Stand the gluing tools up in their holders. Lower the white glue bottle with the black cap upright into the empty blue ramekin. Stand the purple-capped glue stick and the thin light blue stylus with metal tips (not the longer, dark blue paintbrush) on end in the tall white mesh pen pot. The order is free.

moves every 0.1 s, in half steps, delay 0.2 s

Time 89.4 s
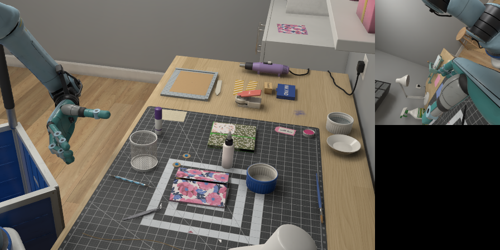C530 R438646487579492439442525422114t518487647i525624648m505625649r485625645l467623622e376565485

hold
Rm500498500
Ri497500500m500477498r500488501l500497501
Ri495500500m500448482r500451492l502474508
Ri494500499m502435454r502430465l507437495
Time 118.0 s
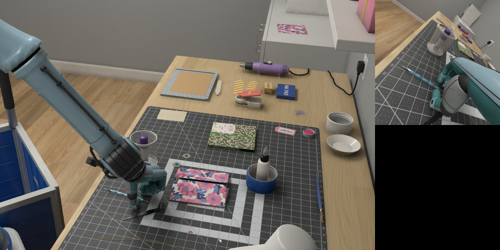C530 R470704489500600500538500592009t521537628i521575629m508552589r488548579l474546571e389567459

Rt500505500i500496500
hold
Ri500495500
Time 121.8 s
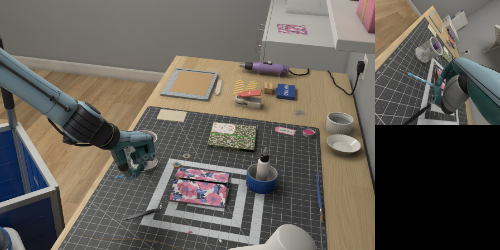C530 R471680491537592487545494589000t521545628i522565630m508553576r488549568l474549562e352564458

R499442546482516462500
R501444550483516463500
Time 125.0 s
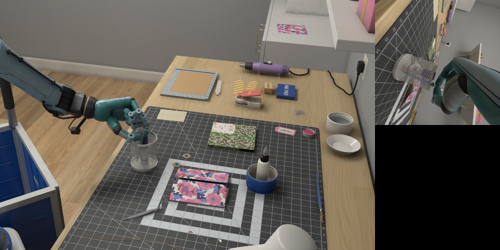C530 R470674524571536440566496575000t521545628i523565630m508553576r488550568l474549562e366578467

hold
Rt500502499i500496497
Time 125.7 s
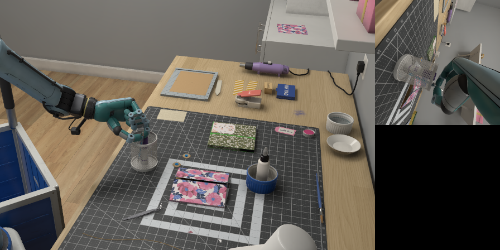C530 R470674524571536440566496575000t521544628i522565630m508553576r488550568l474549562e367578467

Rt500494500i499507500m500499506r500499505l501498503
Rt500494500i499507500m500499508l501497504
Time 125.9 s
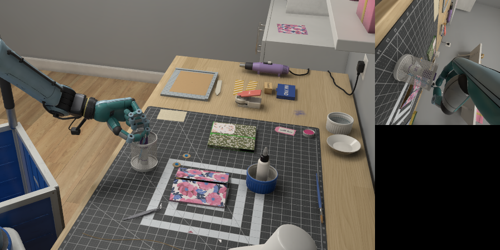C530 R470674524571536440566496575000t521543628i522566630m508553576r488550568l474549562e366578467

Rt500497500m500500507l501497504
Rt500499500m499500506r500500502
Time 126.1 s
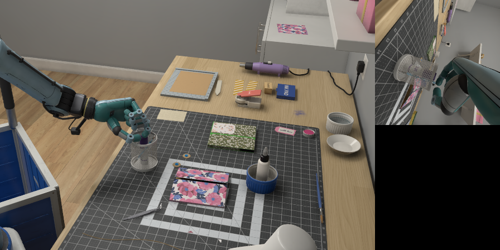C530 R470674524571536440566496575004t521540628i522571630m508552580r488549572l474547564e366578467

R496498502r500500502l500500502
R488484508r500500502l501500502
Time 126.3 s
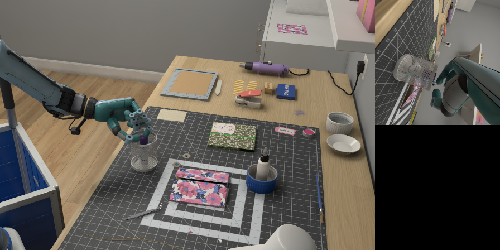C530 R470674524571536440566496575007t520538628i521573630m508552585r488549573l475545567e366578467

R478468518t500499500i499501500m500500501r500500502
R467444528t500496500i499504499r500500502l501501502
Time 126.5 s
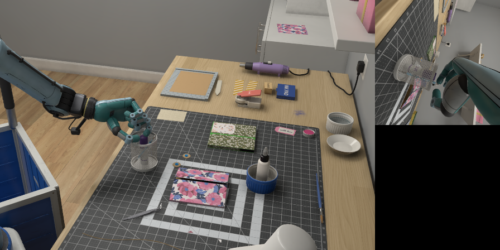C530 R470674525571536440566496575007t520538628i521574630m507551587r488549575l474545568e366578467

R462426534t500492500i499507499r500500502l500501501
R459412534t499490500i499510499l500501501
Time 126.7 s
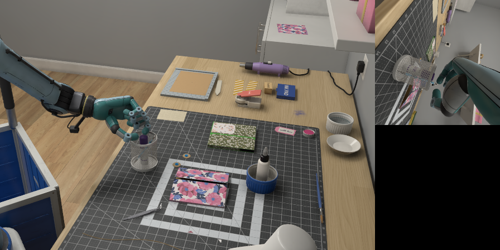C530 R469672526571536440566496575007t520538628i521574630m507551588r488549576l475545569e366578466

R464410532t499489500i499511500r500499502
R469420526t497489506i498511506
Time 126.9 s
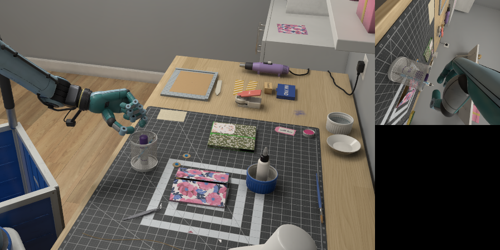C530 R465665529571536440566496575015t520532628i520579629m507551588r488549577l475546570e363575463

R476436519t496489512i498511512l500500501e489492476
R486460511t498489515i499509514
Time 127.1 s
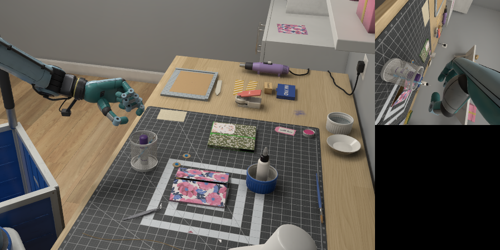C530 R462658531571536440566496575026t520526628i520586629m507552588r488548578l475546570e362573460

Rt500491514i500506513
Rt503492508i500509508
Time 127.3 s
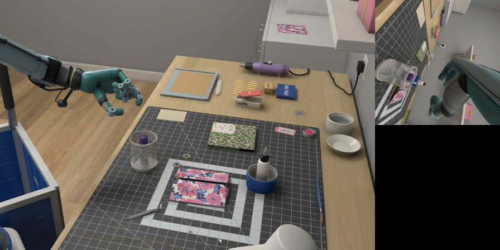C530 R461654533571536440566496575034t518520634i518592636m507552588r488548579l475546571e362573459

hold
Rt501497501
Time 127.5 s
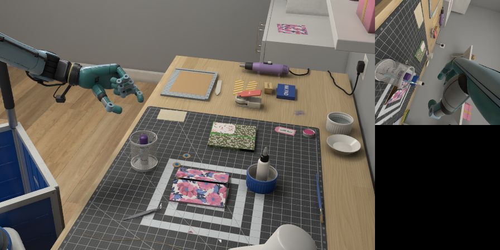C530 R460652533571536440566496575044t517513644i518598645m507552588r488548579l474546571e361573458

Rt499497500
Rt499498500
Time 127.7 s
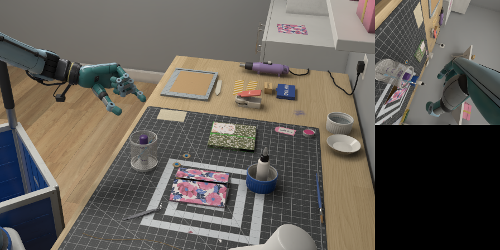C530 R460652533571536440566496575051t519509647i518604649m507552588r488548579l474546571e361573458

hold
hold
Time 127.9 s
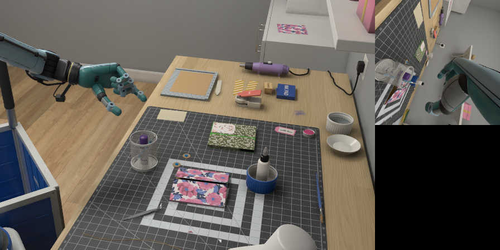C530 R460652533571536440566496575053t518507648i518605649m507552588r488548579l474546571e361573458

hold
hold
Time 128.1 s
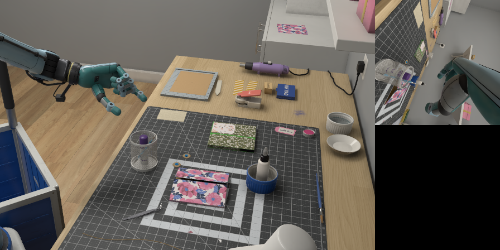C530 R460652533571536440566496575054t518507648i518605649m507552588r488548579l474546571e361573458

hold
hold
